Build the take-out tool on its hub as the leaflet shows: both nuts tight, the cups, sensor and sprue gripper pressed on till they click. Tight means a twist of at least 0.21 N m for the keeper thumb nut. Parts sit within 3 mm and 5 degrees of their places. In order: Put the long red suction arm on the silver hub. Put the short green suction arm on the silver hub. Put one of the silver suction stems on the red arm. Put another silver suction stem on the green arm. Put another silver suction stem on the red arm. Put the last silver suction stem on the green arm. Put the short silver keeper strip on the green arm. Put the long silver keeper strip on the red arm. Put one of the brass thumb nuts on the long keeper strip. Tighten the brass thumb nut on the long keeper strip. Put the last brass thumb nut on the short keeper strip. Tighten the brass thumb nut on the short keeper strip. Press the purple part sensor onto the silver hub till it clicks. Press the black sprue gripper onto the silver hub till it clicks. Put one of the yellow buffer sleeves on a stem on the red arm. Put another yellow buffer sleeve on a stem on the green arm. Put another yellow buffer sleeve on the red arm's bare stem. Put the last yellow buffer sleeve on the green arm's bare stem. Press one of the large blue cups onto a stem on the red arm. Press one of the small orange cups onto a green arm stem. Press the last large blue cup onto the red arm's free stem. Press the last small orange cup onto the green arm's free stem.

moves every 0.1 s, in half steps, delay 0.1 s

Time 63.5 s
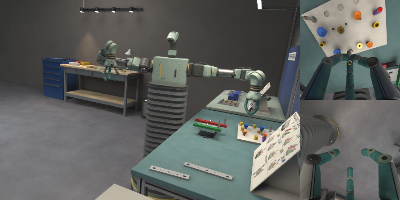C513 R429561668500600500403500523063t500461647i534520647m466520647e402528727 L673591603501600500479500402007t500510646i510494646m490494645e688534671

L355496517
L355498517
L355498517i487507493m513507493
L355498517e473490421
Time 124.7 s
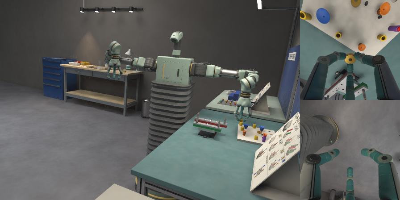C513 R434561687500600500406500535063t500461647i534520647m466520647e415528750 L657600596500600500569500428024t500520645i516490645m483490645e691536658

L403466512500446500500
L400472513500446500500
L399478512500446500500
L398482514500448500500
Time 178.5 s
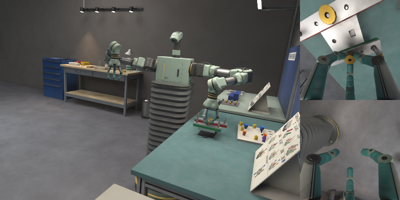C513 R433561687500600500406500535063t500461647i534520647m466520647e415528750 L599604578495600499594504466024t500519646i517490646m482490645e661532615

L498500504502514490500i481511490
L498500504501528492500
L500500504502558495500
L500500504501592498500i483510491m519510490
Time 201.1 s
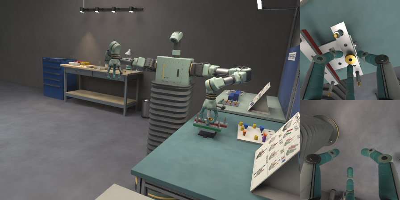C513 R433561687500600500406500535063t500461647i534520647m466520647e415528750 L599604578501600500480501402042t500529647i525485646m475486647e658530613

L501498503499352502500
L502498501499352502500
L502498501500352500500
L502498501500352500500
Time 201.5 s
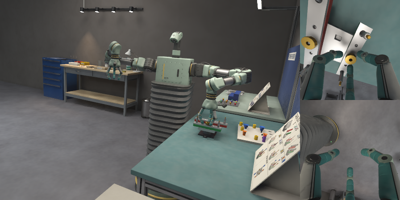C513 R433561687500600500406500535063t500461647i534520647m466520647e415528750 L599605578500600500554500416042t500529647i525485646m475486647e658532613

L502498501500358500500
L501498503500396500500
L501498503500438500500
hold
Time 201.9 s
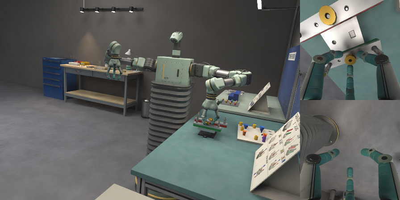C513 R433561687500600500406500535063t500461647i534520647m466520647e415528750 L599605578500600500595500470042t500529647i525485646m475486647e659535613

hold
hold
hold
L501498503500502500500t500495500i497502500m504502500
L501498503500506500500i491505500m509505500
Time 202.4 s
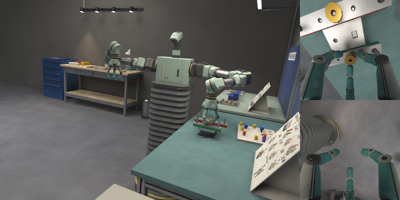C513 R433561687500600500406500535063t500461647i534520647m466520647e415528750 L599605578500600500597500477042t500529647i525485646m475486647e659536613

L501498503500520500500t500495500m506503500
L501498503500538500500t500495500i496502500m505502500
L501498503500572500500t500495500i497502500m501500500
Re499500497 L502498501500604500500t500496498i496503498m507504497e493482495
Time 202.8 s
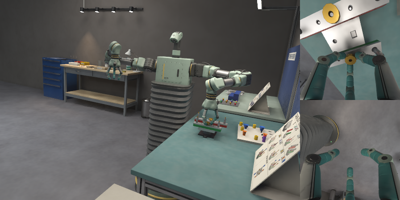C513 R433561687500600500406500535063t500461647i534520647m466520647e415528750 L599605578500600500596500472029t500523647i518489646m480489647e659535613

L502498501500630500500t500493496i490506495m512507494
L499496502500642500500t500492495i489507494m514507493
L501496503500646500500
L501496503500648500500t500490495i487507493m516508492
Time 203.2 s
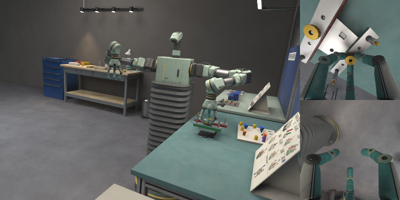C513 R433561687500600500406500535063t500461647i534520647m466520647e415529750 L599605578500600500561500421025t500521646i516491646m482490646e658533613

L501496503500648500500t500488495i485508492m517508492
L499494502500648500500t500487495i484508492m518509491
L499494502500648500500t500485493i482510489m520510489e493478497
L499494502500648500500t500488495i485507492m516509492
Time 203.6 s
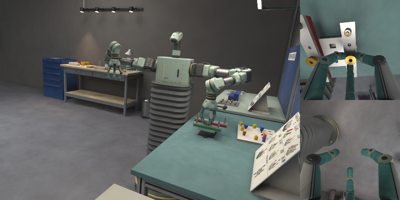C513 R434561687500600500406500535063t500461647i534520647m466520647e415528750 L599605578500600500487500401024t500521646i516491646m483490646e658531613

L499494502500648500500t500487494i483508491m517510491
L498494504500648500500t500485493i481509489m519511489
L498494504500650500500t500484492i479511487m521512487
L498494504500650500500t500484493i479511488m521512488
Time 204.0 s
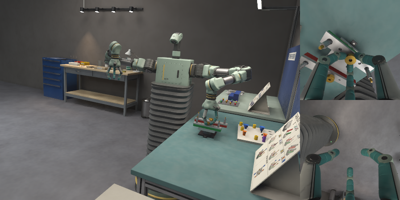C513 R434561687500600500406500535063t500461647i534520647m466520647e415530749 L599605578501600500421500438024t500521646i516491646m483490646e657528613

L500494504500650500500m520512488e493476497
L499494506500648500500
L499494506500648500500
L499496506500648500500t500486493i480510488
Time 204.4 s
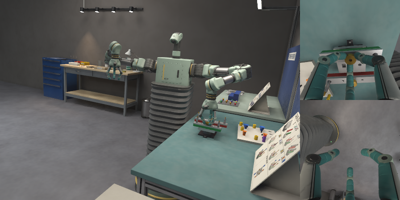C513 R434561687500600500406500535063t500461647i534520647m466520647e415529750 L599605577500600500400500503023t500520646i516491646m483490646e657525612

L499494506503648499500i481510489m519512489
L499494506501648498500
L502494505501648498500t500487494m518511489
L502494505500648500500
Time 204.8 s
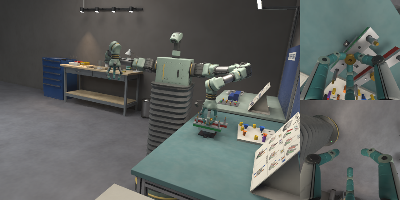C513 R434561687500600500406500535063t500461647i534520647m466520647e415529750 L599605577500600499439501579024t500520645i516490646m483490646e656522612

L502494505502648501500
L502494505502642501500
L502494505500604500500
L502494505500562500500
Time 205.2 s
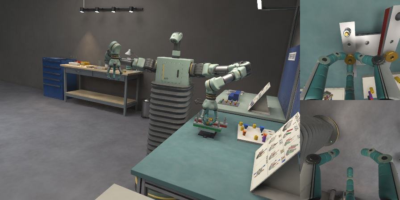C513 R433561687500600500406500535063t500461647i534520647m466520647e415529750 L598605577500600500512501599024t500520645i516490646m482490646e655521612

Lt500488494m518512489
hold
hold
hold
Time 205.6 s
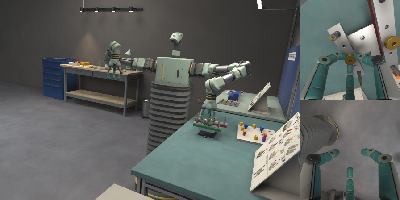C513 R433561687500600500406500535063t500461647i534520647m466520647e415529750 L598605578499600499539501592024t500520645i516490646m482490646e655520612

L501496503500500500500
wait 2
Lt500488495m520511489
L501498503500500500500
hold
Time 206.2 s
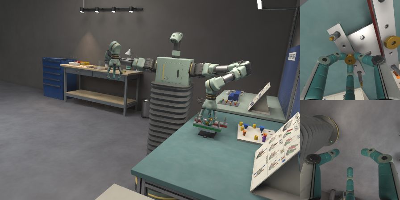C513 R433561687500600500406500535063t500461647i534520647m466520647e415529750 L598605578499600499539501592024t500520646i516490646m482490646e655520612

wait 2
Lt500488495i483510490m519510490
L503496503500496500500t500494498i492505496m509505496
L505494504500492500500t500501500i500500501m500500501
L505494504501478498500t500502500i501499500m499499500
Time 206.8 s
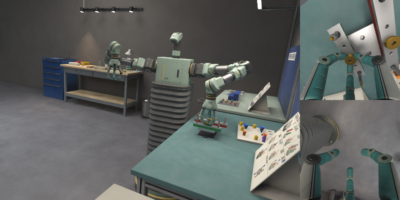C513 R433561687500600500406500535063t500461647i534520647m466520647e415529750 L598605578499600500539501592025t500521646i516490646m482490646e655520612

L503496503500462500500t500503500i502499500m498499500
L503498503500428500500t500504500i502499499m497499499
L501498503500394500500t500505500i506497499m494498499
L501498503500370500500t500505500i506497500m495498500
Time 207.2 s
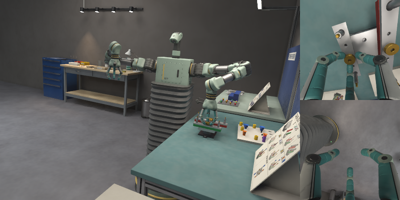C513 R433561687500600500406500535063t500461647i534520647m466520647e415529750 L599605578500600500523500597030t500524646i519489646m480488647e655521612

L502498501500358500500
L502498501500354500500m499499500
L502498501500352500500e499514497
L501498503500352500500
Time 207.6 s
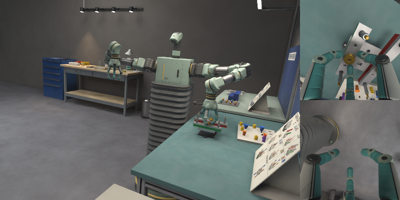C513 R433561687500600500406500535063t500461647i534520647m466520647e415529750 L599605578500600500445500584041t500528646i524486646m475486647e656523612

L501498503498352499500
L501496503498352499500
L501498503498352499500
L502498501497352501500
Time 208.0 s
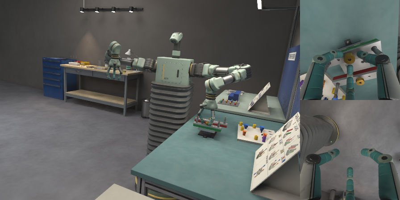C513 R433561687500600500406500535063t500461647i534520647m466520647e415529750 L599605578501600500402501521041t500529646i524486646m475486646e656525612

L502498501499352502500e502514501
L502498501499352502500
L501498503500352500500
L501496503500352500500
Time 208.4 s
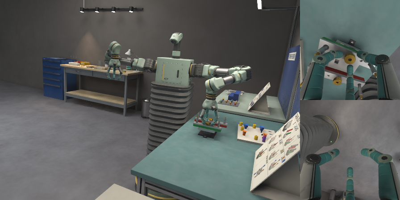C513 R433561687500600500406500535063t500461647i534520647m466520647e415529749 L599605578500600500416500445041t500529646i524486646m475486646e657528613

L501498503500352500500
L502498501500352500500
L501498503500350500500
L502498501500350500500e497516497
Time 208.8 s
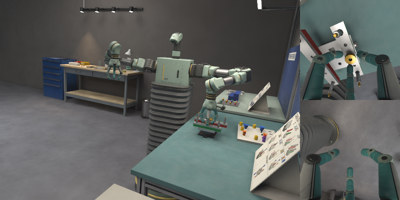C513 R433561687500600500406500535063t500461647i534520647m466520647e415530749 L599605578500600500479500402041t500529646i524486646m475486646e658531613

L501498503500352500500
L501498503500352500500
L502498501500352500500
L501498503500352500500
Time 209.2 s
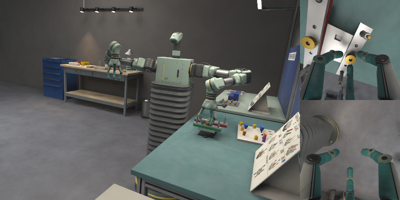C513 R433561687500600500406500535063t500461647i534520647m466520647e415529750 L599605578500600501555501416041t500529646i524486646m475486646e658533613

L502498501500358500500
L502498501498396499500e500510500
L501498503500438500500
hold
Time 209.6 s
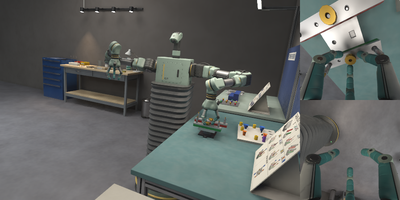C513 R433561687500600500406500535063t500461647i534520647m466520647e415529750 L599605578500600500595500470041t500529646i524486646m475486646e659536613

hold
hold
hold
L502498501500502500500t500497500i497502500m503502500
L502498501498506499500t500490500i492505500m509505500
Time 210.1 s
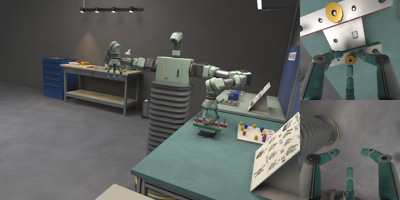C513 R433561687500600500406500535063t500461647i534520647m466520647e415529750 L599605578500600501597501477041t500528646i524486646m475486646e659536613

L502498501498518499500t500495499i493504498m507504498
L501498503500538500500t500499500i499501500m502501500
L501498503500572500500t500498499i498501499m503501499
L501496503500606500500t500491497i490506496m512507495
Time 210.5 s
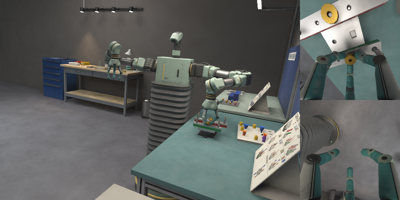C513 R433561687500600500406500535063t500461647i534520647m466520647e415529750 L599605578500600500594500466029t500523646i519489646m480489646e659536613

L501498503500630500500t500489496i487508494m514508493
L501496503500642500500t500489496i488507494m515508493
L501496503500646500500t500487495i486508493m517509491e493478497
L501496503500648500500t500485494i483509491m520510490
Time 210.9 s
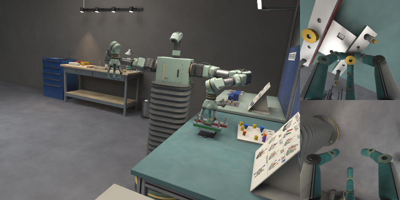C513 R433561687500600500406500535063t500461647i534520647m466520647e415529750 L599605578500600500553500415024t500521646i516491645m482491646e659534613

L501496503500648500500t500483492i481510489m522511488
L501496503500648500500t500482491i479512487m523512486
L501496503500648500500t500481490i478512486m524513485
L500496504500648500500i478512487m523513486
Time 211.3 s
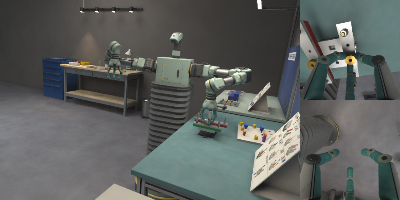C513 R433561687500600500406500535063t500461647i534520647m466520647e415529750 L599605578500600500478500402023t500520646i516491645m483490646e658531613

L500496504500648500500t500482491i479511487
L500496504500648500500m522513486e491478496
L500496504501648498500
L500496504501648498500
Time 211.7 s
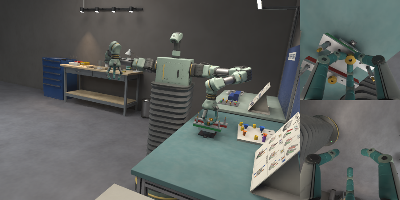C513 R434561687500600500406500535063t500461647i534520647m466520647e415529750 L599605578500600500416500446023t500520645i517491645m483490645e658529613

L500496504501648498500
L500496504502648501500
L500496504502648501500m521513487
L500496504500648500500
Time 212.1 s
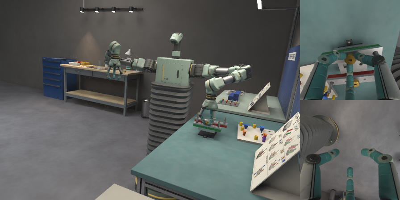C513 R433561687500600500406500535063t500461647i534520647m466520647e415530749 L599605577500600500402500521023t500520645i517491645m483490645e657526612

L500496504500650500500
L500496504500650500500e493478497
L502496505500650500500
L502494505500648500500
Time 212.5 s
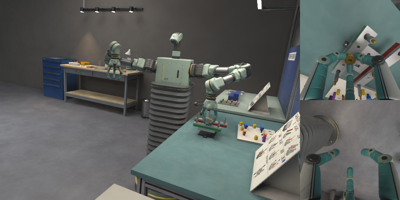C513 R433561687500600500406500535063t500461647i534520647m466520647e415530749 L599605577500600499447500585023t500520645i517490645m483490646e656524612

L502496505500648500500
L502496505501640498500
L502496505501604498500t500484492i479511488m521514487
L502494505501562498500
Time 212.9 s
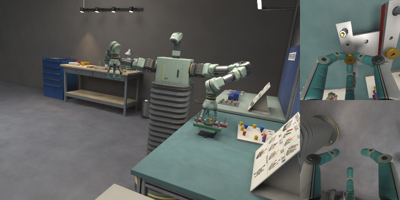C513 R433561687500600500406500535063t500461647i534520647m466520647e415529750 L599605578500600499520501598023t500519645i516490645m483490646e656521612

hold
hold
Li480512488m521513487
Lt500485492
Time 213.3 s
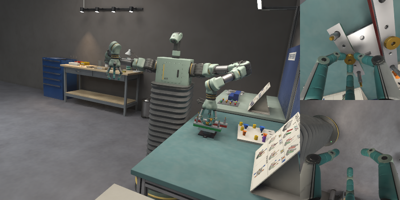C513 R433561687500600500406500535063t500461647i534520647m466520647e415529750 L599605578500600500538500592023t500519645i516489645m482490646e655520612

L501498503500500500500t500485493
hold
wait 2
L503496503500496500500t500487494i483510491m518511490
L503496503500492500500t500495498i493504497m508505497
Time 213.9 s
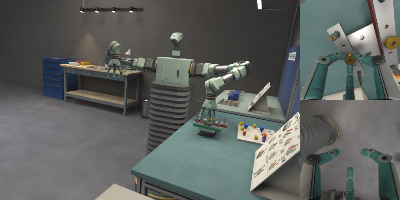C513 R433561687500600500406500535063t500461647i534520647m466520647e415529750 L598605578500600500539500592023t500519645i516490645m482490646e655520612

L503496503500478500500t500501500i501500500m499500500
L503496503500460500500t500502500i501499500m498499500
L503498503500426500500t500503500i502498500m497499500
L503498503500394500500t500504500i502498500m497499500
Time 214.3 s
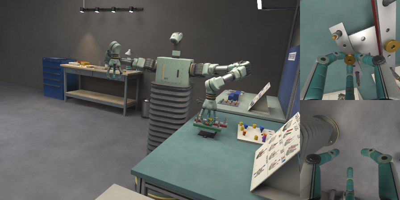C513 R433561687500600500406500535063t500461647i534520647m466520647e415529750 L599605578500600500527500596028t500521646i519489646m480488647e655520612

L502498501499370502500t500505500i505497500m495498500
L502498501499358502500t500505501i506497501
L502498501499354502500t500504501
L502498501500352500500
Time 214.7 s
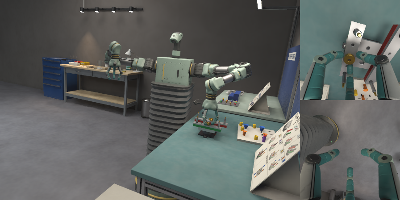C513 R433561687500600500406500535063t500461647i534520647m466520647e415529750 L599605578500600500462500592039t500527646i524486646m476486647e656523612

L501498503500352500500i501500500e497512497
L501498503500352500500
L501498503498352499500
L501498503500352500500
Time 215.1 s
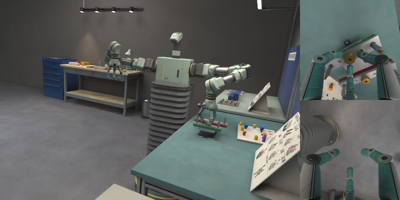C513 R433561687500600500406500535063t500461647i534520647m466520647e415529750 L599605578500600500412500547042t500528647i525485647m475486647e657525612

L502496501498352499500
L502498501500352500500
L502498501500352500500
L501498503500352500500e499516497
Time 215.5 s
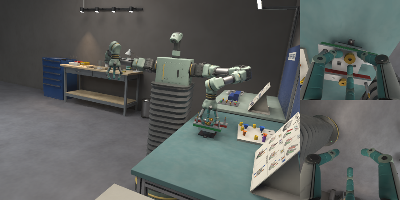C513 R433561687500600500406500535063t500461647i534520647m466520647e415529750 L599605578500600500407500462042t500528647i525485647m475486647e657528612

L501498503498352499500
L501498503498352499500
L501498503498352499500
L501498503499352502500
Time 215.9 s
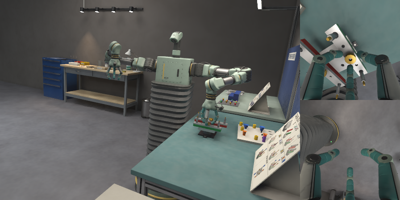C513 R433561687500600500406500535063t500461647i534520647m466520647e415528750 L599605578501600500461501408042t500528647i525485647m475486647e658530613

Re500500496 L502498501499352502500e500514500
L502498501499352502500
L502498501500352500500
L501498503500352500500
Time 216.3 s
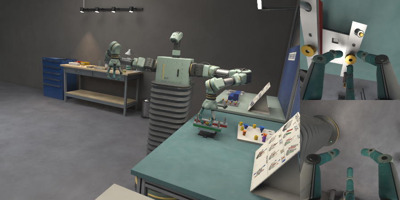C513 R433561687500600500406500535063t500461647i534520647m466520647e415528750 L599605578500600500538500407042t500528647i525485647m475486647e658533613

L501498503500352500500
L501498503500360500500
L501498503500396500500
L502498501500438500500
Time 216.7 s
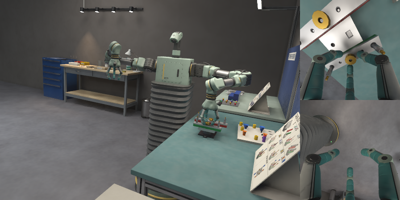C513 R433561687500600500406500535063t500461647i534520647m466520647e415528750 L599605578500600500591500459042t500528647i525485647m475486647e659536613

hold
hold
hold
hold
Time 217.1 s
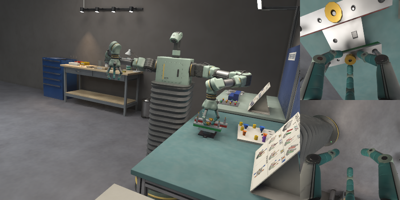C513 R433561687500600500406500535063t500461647i534520647m466520647e415528750 L599605578500600500597500477042t500528647i525485647m475486647e659537613

L501498503500502500500t500496500i496502500m504502500
L501498503500506500500t500495500i491505500
L501496503500520500500t500495500m505502500
L501496503500538500500t500495500i496503500m505502500
L501496503500572500500t500495500i497502500m504503500
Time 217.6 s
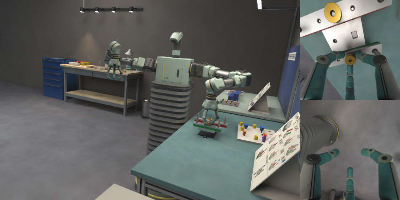C513 R433561687500600500406500535063t500461647i534520647m466520647e415528750 L599605578500600500597500474031t500524647i519489647m479488647e659537613

L501498503500604500500t500499499i498501499m501501499e496482494
L501498503500628500500t500495497i492505496m508504496
L499498502500640500500t500490495i487508493m514506493
L500496500500646500500
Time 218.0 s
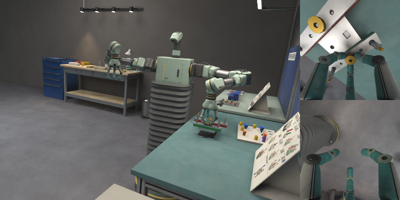C513 R433561687500600500406500535063t500461647i534520647m466520647e415529750 L599605578500600500575500434026t500522646i517490646m480490646e659535613

L500496500500648500500t500488495i486508493m515507493
L499496502500648500500t500486494i483509491m517508491
L499496502500648500500t500485493i481510489m519510490
L498496504500648500500t500484493i479511488m520511489e495476498
